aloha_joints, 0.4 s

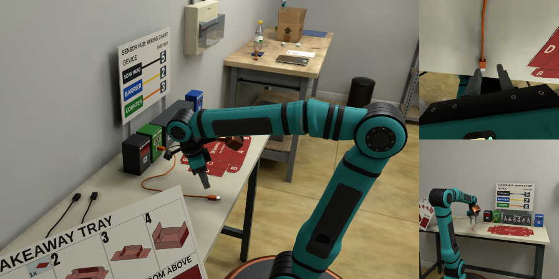R joints 59 -18 123 -10 93 153, 198 -304 62, -31 17 -94, -51 -86 1, 34. Base. Camera 893 516 767, -58 -68 -45, -77 63 5
[1.028, -0.318, 2.148, -0.178, 1.626, 2.665, 0.31, 0.000, 0.000, 0.000]

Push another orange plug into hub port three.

[1.055, -0.329, 2.179, -0.094, 1.638, 2.893, 0.31, 0.000, 0.000, 0.000]
